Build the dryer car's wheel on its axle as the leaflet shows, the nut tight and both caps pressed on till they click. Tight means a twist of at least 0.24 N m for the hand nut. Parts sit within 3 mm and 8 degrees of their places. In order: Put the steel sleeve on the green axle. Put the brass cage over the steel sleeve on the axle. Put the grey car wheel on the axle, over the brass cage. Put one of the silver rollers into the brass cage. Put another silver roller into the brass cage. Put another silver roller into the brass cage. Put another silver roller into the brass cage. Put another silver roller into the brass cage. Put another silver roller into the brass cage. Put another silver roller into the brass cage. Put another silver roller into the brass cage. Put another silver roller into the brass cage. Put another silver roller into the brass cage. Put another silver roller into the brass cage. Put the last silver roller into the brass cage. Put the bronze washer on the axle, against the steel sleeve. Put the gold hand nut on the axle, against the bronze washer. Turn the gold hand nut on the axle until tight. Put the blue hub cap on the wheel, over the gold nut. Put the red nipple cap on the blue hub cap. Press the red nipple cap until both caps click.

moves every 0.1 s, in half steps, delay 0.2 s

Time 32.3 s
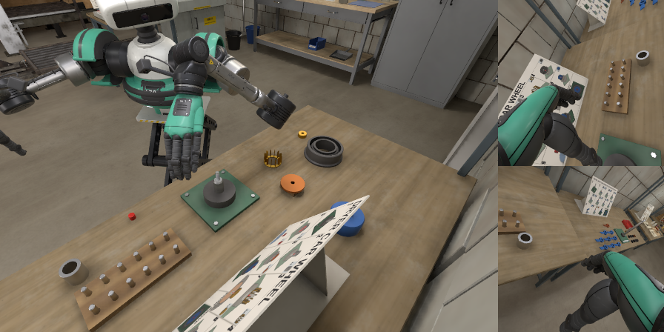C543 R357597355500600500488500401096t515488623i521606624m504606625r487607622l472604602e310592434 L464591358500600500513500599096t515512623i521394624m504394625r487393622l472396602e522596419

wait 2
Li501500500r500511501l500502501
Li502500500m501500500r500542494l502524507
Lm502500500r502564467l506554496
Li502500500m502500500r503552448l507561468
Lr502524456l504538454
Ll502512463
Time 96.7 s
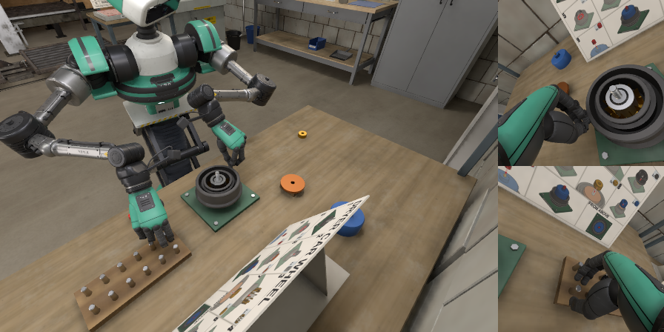C543 R446640339500600500548500412028t515525625i523568626m506568626r490540566l479539560e352597386 L487630395500600500415500553000t514458624i523451625m506450625r490457556l478458551e513607475

L510468507497500503500t500517501i502483501m500484501r500502505l500502505
L526462517486506512500i500486500m500488500
L547470530469512526500r500500502l500500502
L566482544454516538500m500498500r500500502
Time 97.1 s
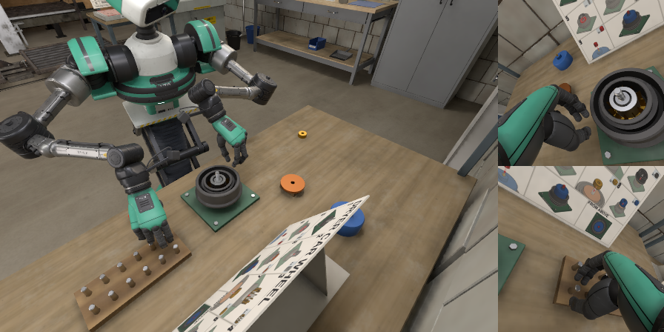C543 R446640338500600500548500412028t515525625i523568626m506568626r490540566l479539560e352597386 L489625396497600496416500554023t515472624i525434626m506434625r490459562l478461557e515607478

L573488548449518543500r500500502
L574488546447520542500r500500502l501500501e536508687
L568490542447520542500r500500502e518486682
L559490538453516538500i500501500l500500501
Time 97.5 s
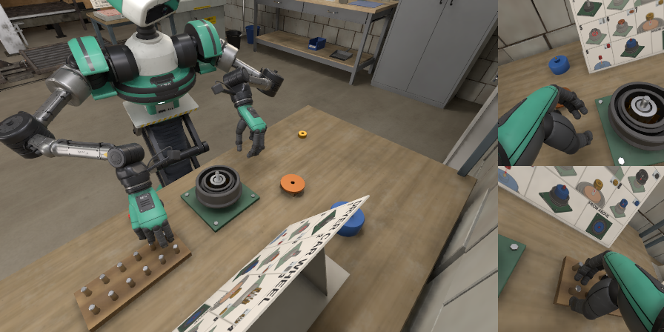C543 R446640339500600500548500412028t515525625i523568626m506568626r490540566l479539560e352597385 L503621404465586463425498566028t515475624i524431625m506432625r490459564l479461559e525612511

L549490530463512530500r500500501
L534492519474508521500
L518496508
hold
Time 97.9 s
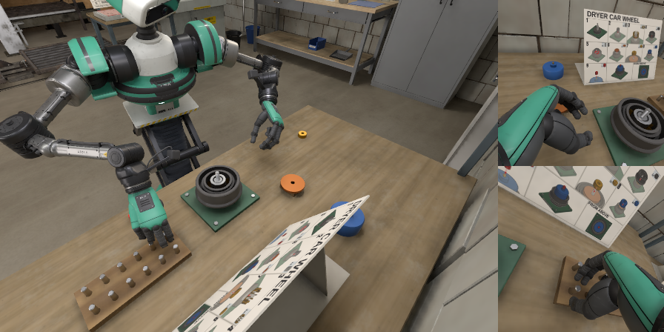C543 R446640339500600500548500412028t515525625i523568626m506568626r490540566l479539560e352597385 L511619409448568449431500572028t515475624i524432625m506432625r490459565l478460559e525606534

hold
hold
Rt500504500i500496500m500496500
Rt500506500i500493500m500494500
Rt500506500m500494500
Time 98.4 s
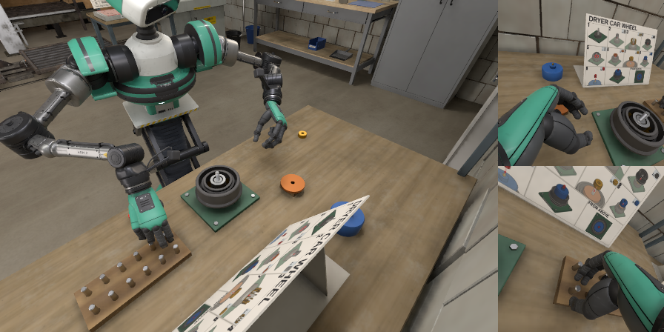C543 R446640338500600500548500412028t515526625i523568626m506568626r490540566l479539560e352597385 L512619409447567448431501572028t515475624i524432625m506432625r490459566l478460560e525606535

Rt500506500i500493500m500494500
Rt500505500i500493500m500494500
Rt500505500i500493500m500494500
Rt500506499i500493499m500494499
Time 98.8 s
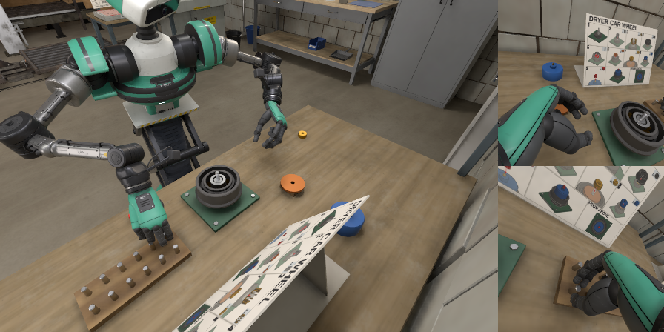C543 R446640338500600500548500412013t515533625i523560626m506560626r490540566l479539560e352597385 L512619409447567448431501572028t515475624i524432625m506432625r490459566l478460560e525606535

Rt500501499i500498499m500494499
Rt500504499i500496499m500498499
Rt501509497i499495498m500497498r500500498l500500498
R500496500t501513496i499493498r500500497
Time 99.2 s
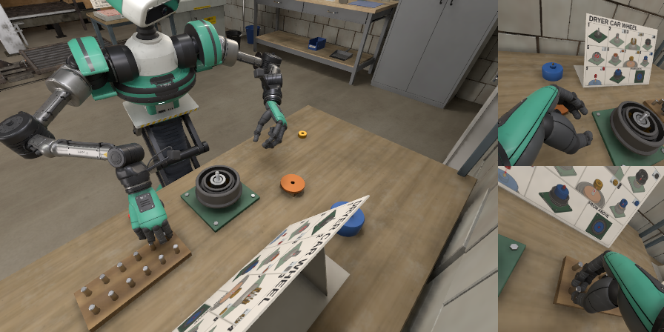C543 R446640338500600500548500412006t515534625i524555626m507554626r490540566l479539560e352597385 L512619409447567448431501572028t515475624i524432625m506432625r490459566l478460560e525606535

R500482500m499496498l501500497
R500462500r500500497e501480496
R499438502t502510497r500500497l501501497
R501420503500498500500i497493497r500500497
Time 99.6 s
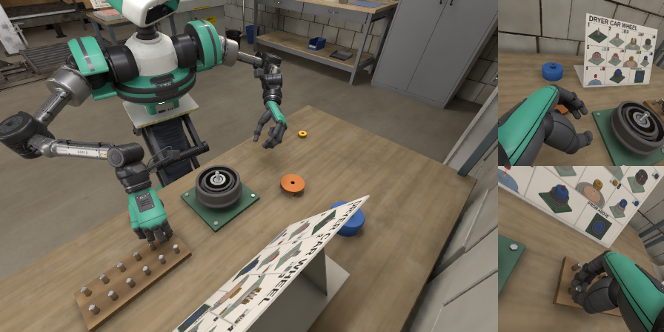C543 R446637338500600500548500412002t514537624i525555626m506554625r490540563l479539557e352595385 L512619409447567448431500572028t515475624i524432625m506432625r490459566l478460560e525606535

R515416519500492500500
R534420538500486500500r500500497l500500498
R561436565500476500500
R581450584500470500500e554482490
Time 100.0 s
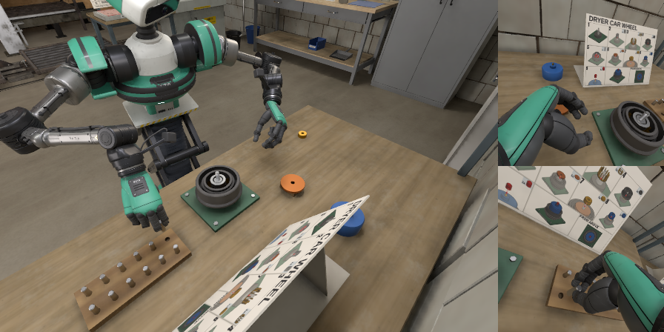C543 R448623341501600500551499414002t514537624i524555626m506554625r491540560l479540555e354590384 L511619409447567448431501572028t515475624i524432625m506432625r490459566l478460560e525606535

R590460595501466503500i499492497r499501498l500501498e563484493
R590460595499466502500e569484494
R589458597500466500500e571484499
R586462594501466498500t503510497r500501499l500501499e575484502
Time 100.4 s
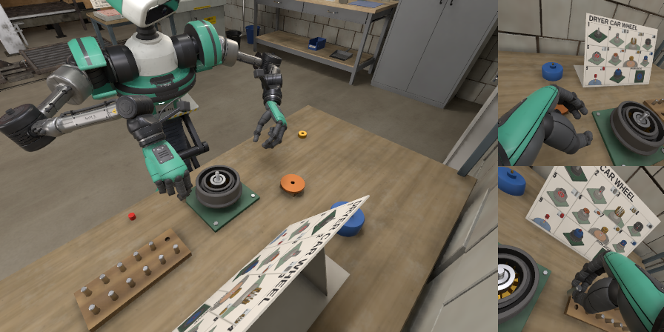C543 R466612360500600500570500429002t514537624i525555626m506554625r490541557l479541552e367587382 L512619409447567448431501572028t515475624i524432625m506432625r490459566l478460560e525606535

R578472585501468498500
R565496573500472500500
R542530547502482501500i497492497r500502499
R521554521
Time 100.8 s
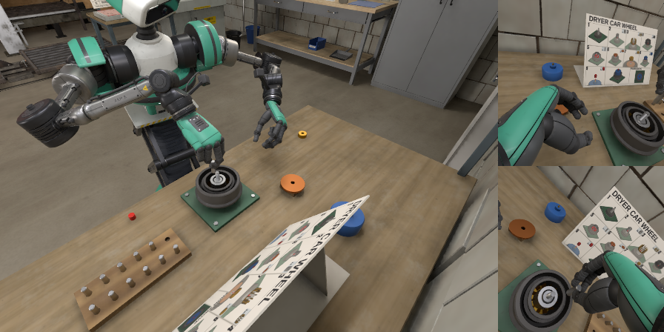C543 R481607376500600499583500444002t515537624i525555626m506554625r490541556l478542551e380585383 L512619409447567448431501572028t515475624i524432625m506432625r490459566l478460560e525606535

R505558506501500498500
R499544502
R498524499
hold
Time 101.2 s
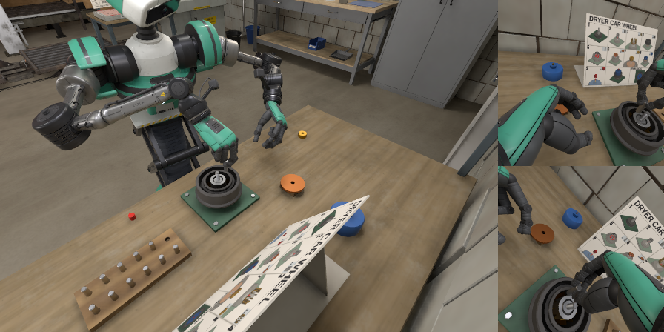C543 R485616380500600500586500448002t515537624i524555626m506554625r490543556l478542551e381590384 L512619409447567448431500572028t515475624i524432625m506432625r490459566l478460560e525606535

hold
hold
R503502499
hold
R504504499
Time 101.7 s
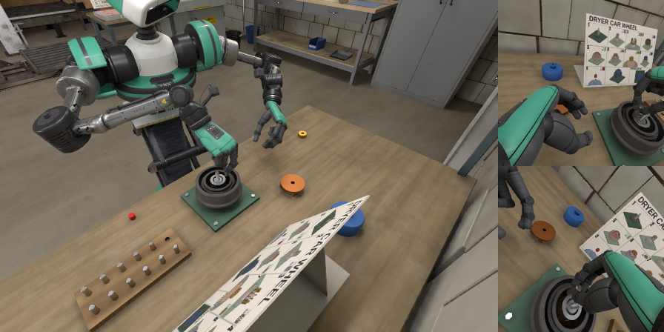C543 R485618380500600500585500448002t515537624i524555626m506554625r490543556l478542551e381591384 L512619409447567448431501572028t515475624i524432625m506432625r490459566l478460560e525606535

R503504499
R503506499
R500508500
R502512501
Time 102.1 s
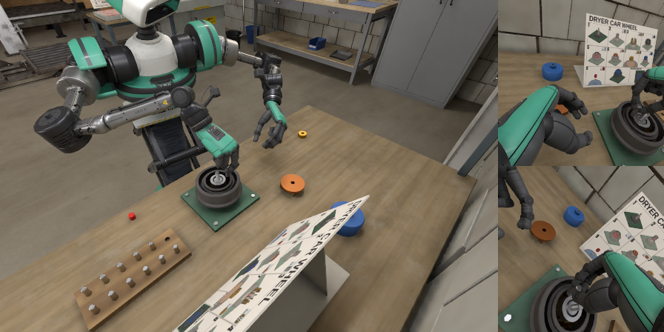C543 R486619380500600500585500448002t515537624i524555626m506554625r490543556l478542551e381591384 L512619409447567448431500572028t515475624i524432625m506432625r490459566l478460560e525606535

R502518501
R499524502
R499526502
R499516502i498491497m501498499
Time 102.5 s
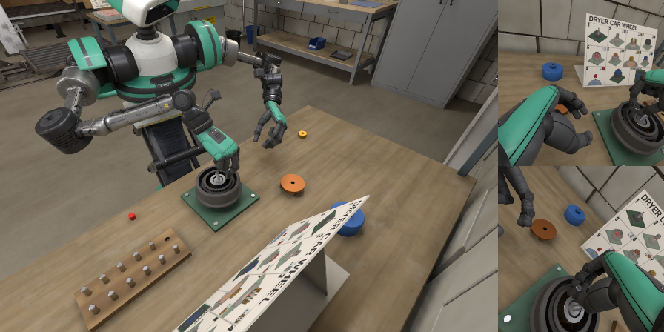C543 R486623380500600500585500448002t515537624i524555626m506553625r490543556l478542551e381593384 L512619409447567448431501572028t515475624i524432625m506432625r490459566l478460560e525606535

hold
Rt503512496i498490496
Rt503514496m500497499
Rt503514495i497489495
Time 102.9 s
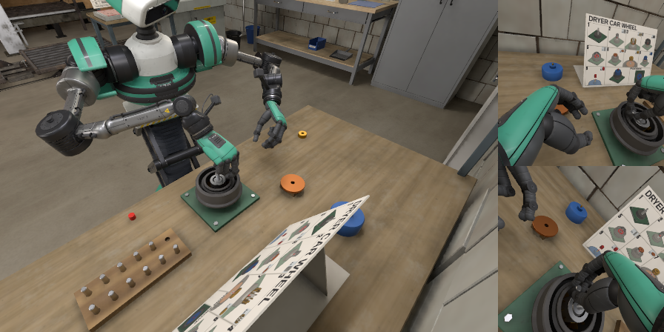C543 R485625380500600500585500448002t515537624i524554626m506554625r490543556l478542551e381594385 L511619409447567448431501572028t515475624i524432625m506432625r490459566l478460560e525606535

Rt501507498i498495498m500498499
R501500503t500500499i500501500m500500499
Rt500499500i500501500m500501500
R501498503t500499500i500502500m500502500
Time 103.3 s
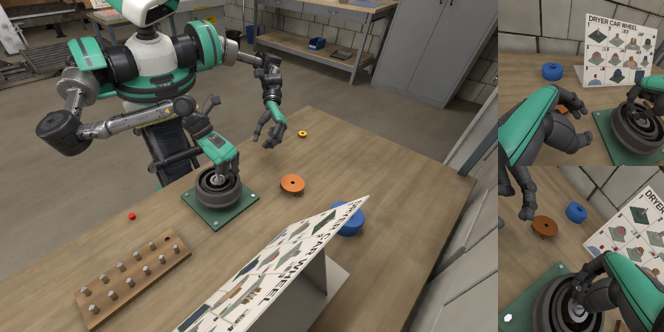C543 R486625380500600500585500448003t515536624i525555626m506553624r490543556l478542551e381594385 L511619409447567448431501572028t515475624i524432625m506432625r490459566l478460560e525606535

Rt500498500i500502500m500503501
Rt500498500i500503500m500504500
R500492500t501492500i500510500m500511501r500498504l500498502e501490498
R500480500t501490500i499512500m500512501r500499504l501498503e501484498
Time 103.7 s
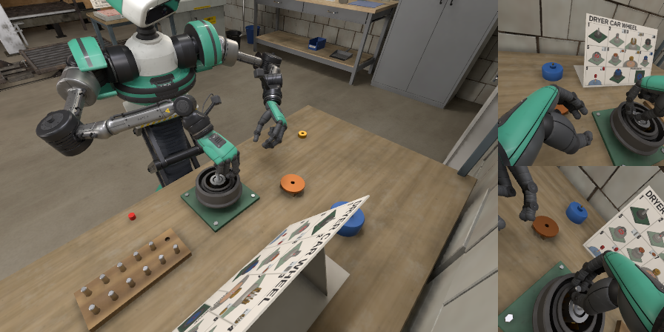C543 R486625380500600500585500448008t515534624i525557626m506556625r490543556l478542551e381594385 L512619409447567448431501572028t515475624i524432625m506432625r490459566l478460560e525606535

R495460494t500493500i499509500r500498507l501498506
R491442489500502500500m500504500
R475452465500510500500r500500504
R455484429500522500500r500500502l500500502
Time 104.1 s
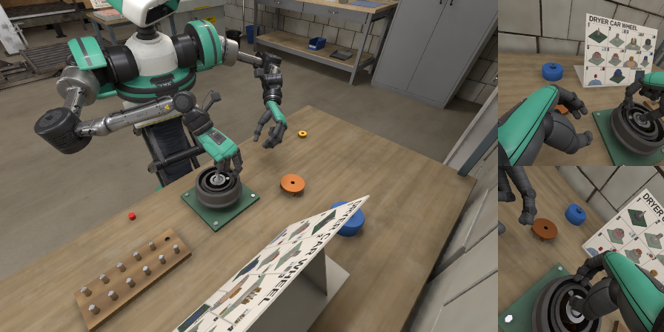C543 R485618379500600500585500448028t515525624i524568626m506568626r490541562l479539556e381590384 L512619409447567448431501572028t515475624i524432625m506432625r490459566l478460560e525606535

R438518399500530500500t500501500r500500502l500500502
R432534384500534500500e447508496
R430538382500536500500l500500501e453506498
R430536382500536500500r500499501e461504498
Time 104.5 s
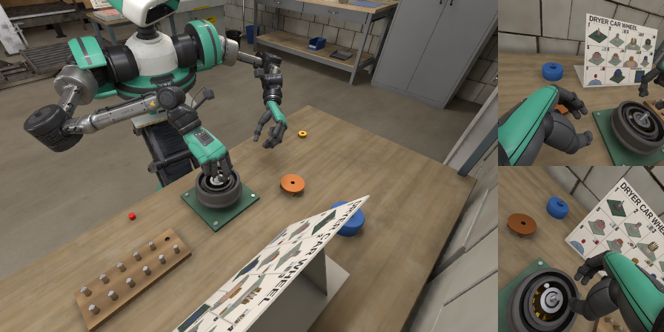C543 R476618364501600500576500435028t515525624i524568626m506568625r490541565l479539559e372590383 L512619409446567448431500572028t515475624i524432625m506432625r490459566l478460560e525606536

R432536389500536500500
R433538393499536502500
R446548412497530501500
R464562442498518499500
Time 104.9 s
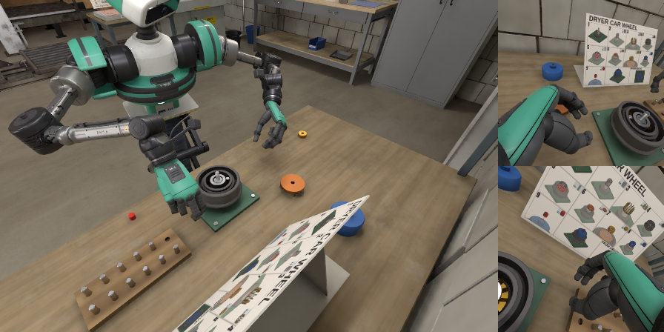C543 R462626341500600501558500418028t515526624i524568626m506568625r490540566l479539559e366592383 L512619409447567448431500572028t515475624i524432625m506432625r490459566l478460560e525606535

R480566471
R491554489
R499534497
hold
